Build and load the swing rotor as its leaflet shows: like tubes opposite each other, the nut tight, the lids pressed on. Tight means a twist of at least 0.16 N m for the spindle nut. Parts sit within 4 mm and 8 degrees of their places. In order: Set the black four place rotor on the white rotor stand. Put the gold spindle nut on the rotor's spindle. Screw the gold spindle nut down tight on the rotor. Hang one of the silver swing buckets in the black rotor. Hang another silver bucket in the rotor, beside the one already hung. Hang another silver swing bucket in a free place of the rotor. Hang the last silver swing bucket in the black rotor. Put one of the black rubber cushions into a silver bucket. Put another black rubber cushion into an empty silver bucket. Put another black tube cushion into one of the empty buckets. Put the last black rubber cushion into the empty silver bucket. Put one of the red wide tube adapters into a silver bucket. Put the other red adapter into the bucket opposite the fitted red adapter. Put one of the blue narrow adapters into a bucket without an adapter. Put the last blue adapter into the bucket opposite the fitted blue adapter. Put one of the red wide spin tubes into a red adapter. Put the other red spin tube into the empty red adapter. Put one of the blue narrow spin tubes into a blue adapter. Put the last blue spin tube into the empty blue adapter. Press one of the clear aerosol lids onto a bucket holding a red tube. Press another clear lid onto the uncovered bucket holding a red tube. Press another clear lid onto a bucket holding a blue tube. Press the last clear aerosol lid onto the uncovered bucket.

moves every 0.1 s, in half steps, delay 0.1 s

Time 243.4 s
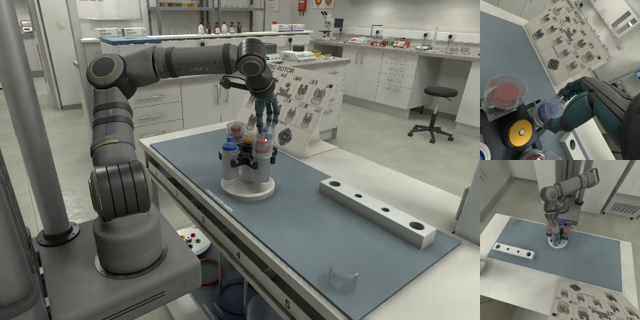C525 R517572460501600498553502585043t512510605i518566605m503565605e428538434

hold
R503500497t500510499i500494499m501496499
R503502497t501500500i500500501m500499500
Rt500499500i500501500m500501500
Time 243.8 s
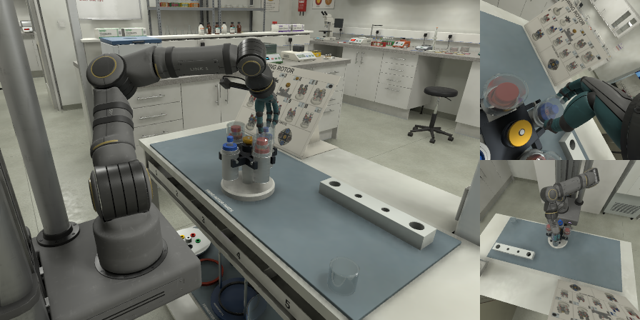C525 R517572460501600498553501585045t512509605i518566605m503566605e428538434

R502496499t500499500i500502500m500502500
R502476499t500499500m500502500
R502454493
R509444472500502500500t500494500i500507500m500507500
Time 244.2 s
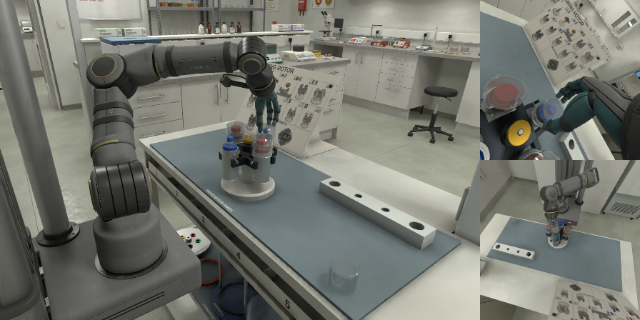C525 R517568460501600498553501585049t512507605i518568606m503568605e429537433

R517450448500504500500t500492500i500510500m500510500
R526474417500506500500t500494500
R531500398500508500500t501498500i499504500e526482487
R535522390500508500500e531484488
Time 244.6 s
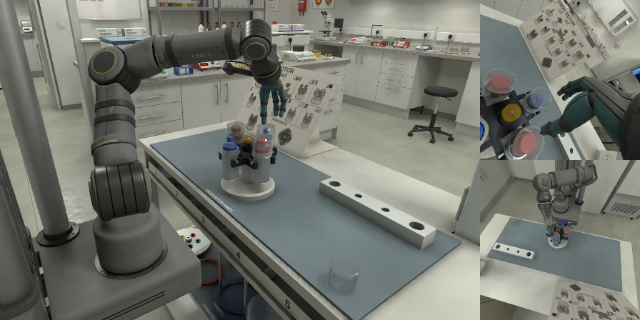C525 R521563447501600498556501583065t512500605i518578606m503577605e433533430

R536530389500508500500m501501500
R536534389500508500500
R535534390500508500500
R535534390498508501500
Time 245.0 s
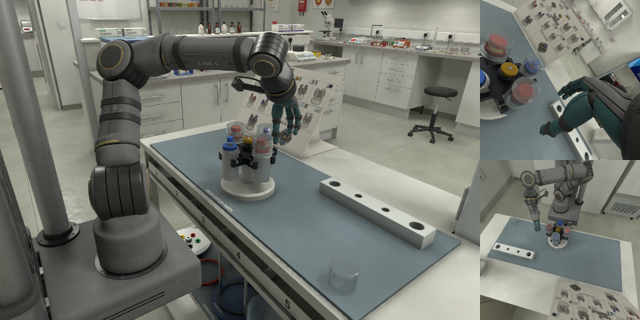C525 R527569426501600499560501580065t513501605i517578606m504578605e440529426

R536534392498506501500
R538534390500508500500
R538532390500508500500e554476446
R535532390499508498500
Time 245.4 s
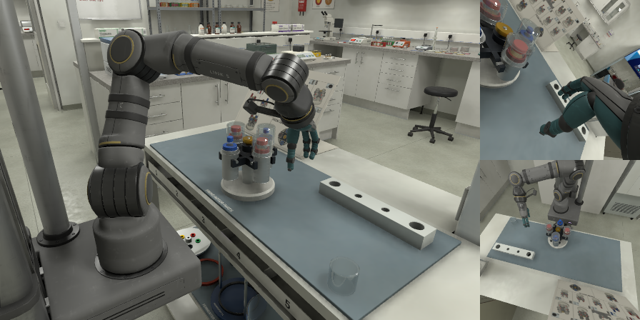C525 R534575405500600499563501577065t513501605i517578606m504578605e450523416

R535534390497508500500
R535534390499508498500e554486426
R536532389500508500500e565500440
R534534393500508500500e577514461
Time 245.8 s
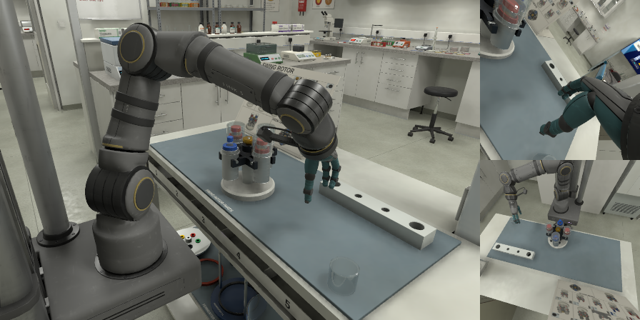C525 R540582385500600499567501574065t513501605i517578606m504578605e461521403

R531538395498508501500e584526474
R529540408499508498500e578532479
R524540422499508498500
R519540444499508498500
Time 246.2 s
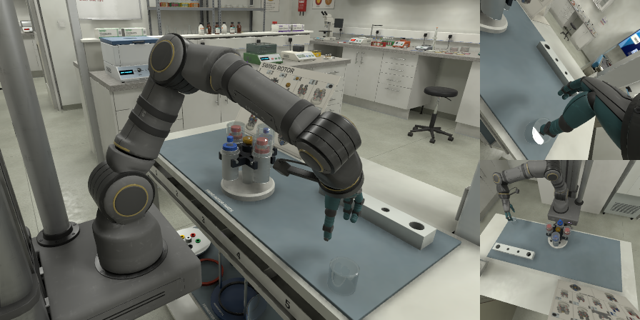C525 R546589367500600499570501571065t513501605i517578606m504578605e476526399

R511536463500506500500
R505522481500504500500
hold
hold
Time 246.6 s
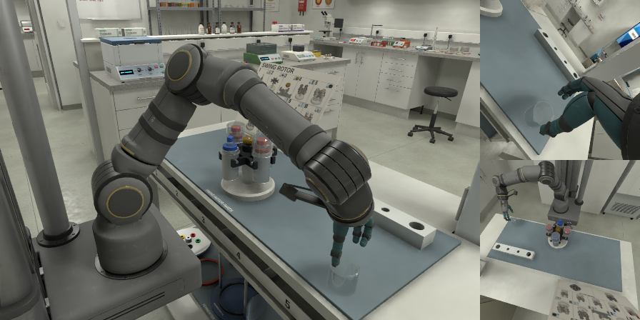C525 R547594362500600499572501569065t513501605i517578606m504578605e480529397

R501500502
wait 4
R500500503
hold
hold
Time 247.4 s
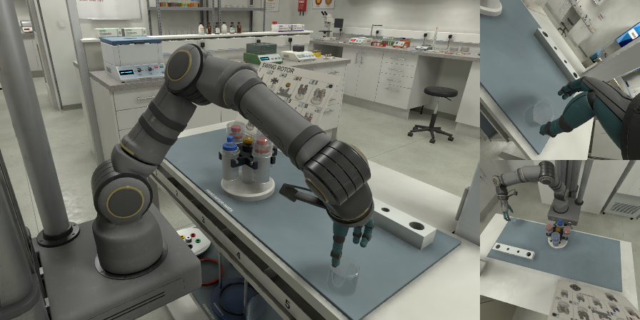C525 R547594362500600499572501569065t513501605i517578606m504578605e480529397

hold
R501518502
R503536503
R503546503
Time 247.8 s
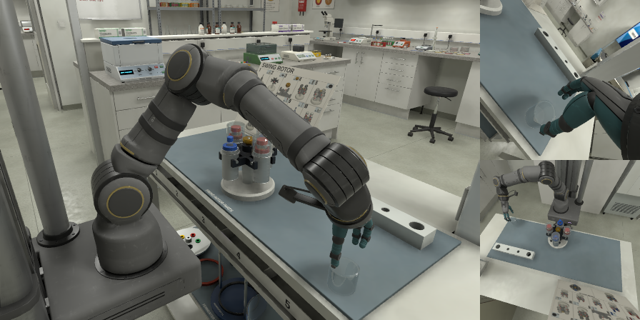C525 R547597363500600499572501569065t513501605i517578606m504578605e481529397

R501542502
R500530500
R499520498t500502500i500499500m500497500
R500512500t500508500i500493500m500492500
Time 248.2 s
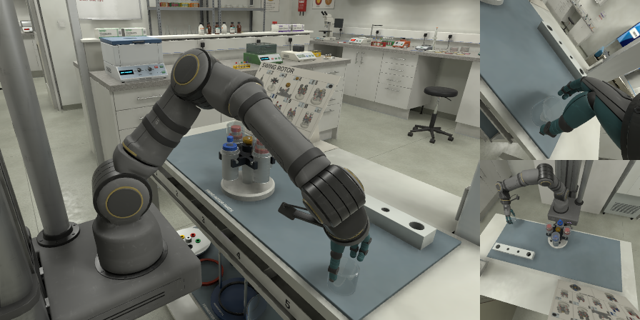C525 R547603363500600499572501569064t513501605i517578606m504578605e483531397

Rt500511500i500490500m500488500
R501502502t500511500i500490500m500488500
Rt500510500i500490500m500495500
Rt500498500i500499500m500500499
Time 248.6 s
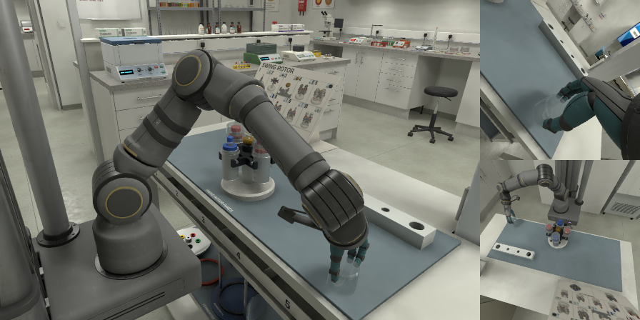C525 R547604363500600499572501569046t513509605i517568606m504567606e483531397

Rt500506499i500497499m500498499
Rt501514498i500493499m500495499
R500496500t501521497i500489498m500493499
R498478501500498500500t501519497m500493499
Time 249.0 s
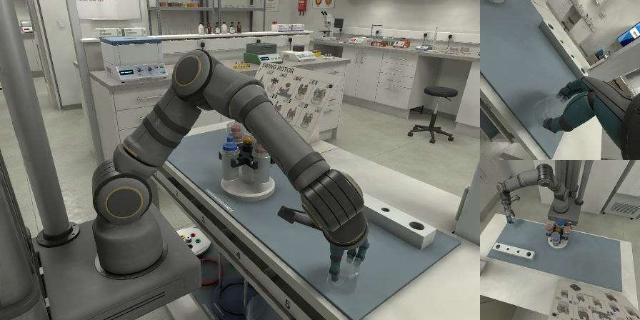C525 R547604363500600498572501569044t513511604i518567605m504567605e483531397

R495456507500492500500t501520497i500486498m500491499e485490504
R485440520500480500500e477482506
R475432536500468500500
R463432556500460500500i499487498m500492498
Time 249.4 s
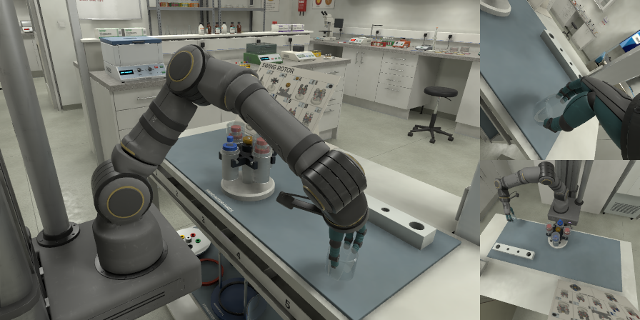C525 R545594366500600498564501577043t513510605i518567605m503566606e479528398

R454436570500458500500
R446444579500458500500e424464502
R444450584501458502500
R447454581501460502500
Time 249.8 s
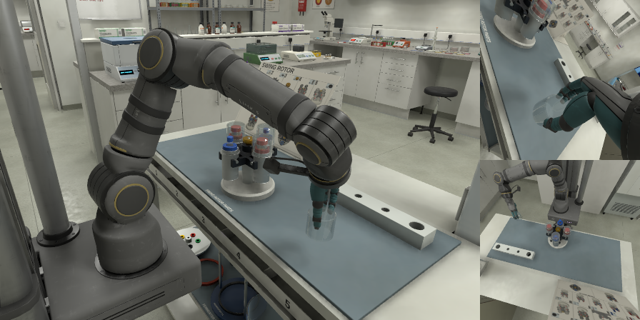C525 R535583380501600498541501591043t513510605i518567605m503566605e465521398

R450458576501464502500
R453464569500468503500
R458468562501470502500
R463470556501472502500
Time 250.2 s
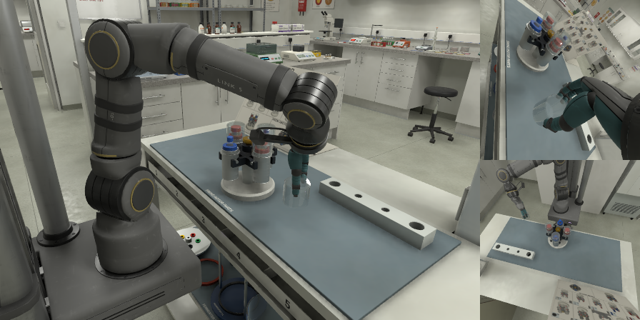C525 R526576393501600498520501598043t513510605i518567605m503566605e448517380

R462466558500472500500
R455460572500468500500
R447456581500462500500
R442454588501458502500
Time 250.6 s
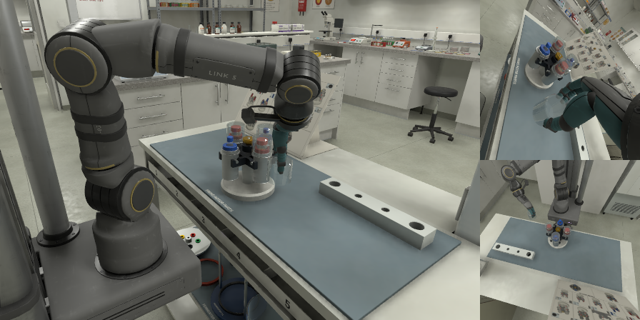C525 R517569406502600498500502600043t513510605i518567605m503566605e443518371

R441454589501458502500
R441454589501458502500
R441454586501458502500
R441456586501458502500
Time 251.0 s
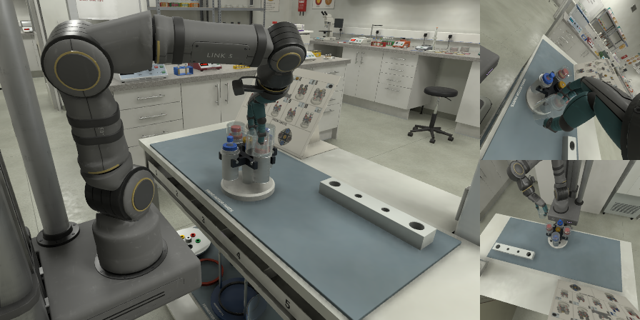C525 R506560422502600498473502596043t513510605i518567605m503566605e443518371

R442464588501458502500
R442480588501458502500
R450504579501460502500
R465534556501464502500
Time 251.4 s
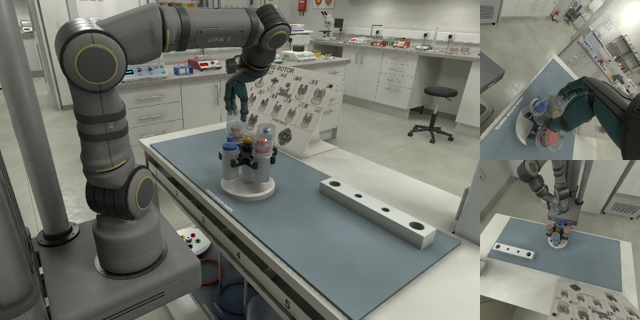C525 R494556438502600499448502585043t513510605i518567605m503566605e446517376

R482554532501472502500
R493556513
R500546503500494500500
hold
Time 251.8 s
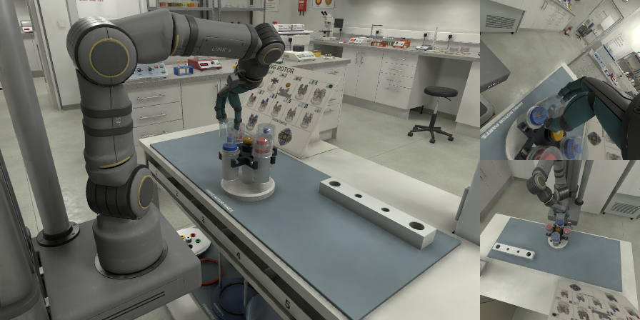C525 R492566442501600500438501578043t513510605i518567605m503566605e447517380

R502510499
hold
hold
hold
R503500500
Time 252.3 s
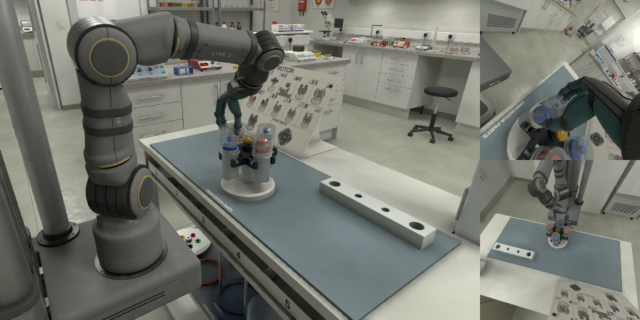C525 R492567442502600499437501578043t513510605i518567605m503566605e447517380

R504504502502500499500
R504508502
R504512502502500499500
R503512500502500499500
R501514502
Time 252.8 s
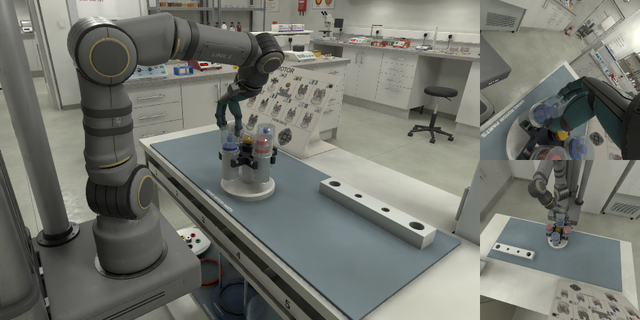C525 R492569443502600500437501578043t513510605i518567605m503566605e447517380

R500512500
R501512502
R502512499
R502512499
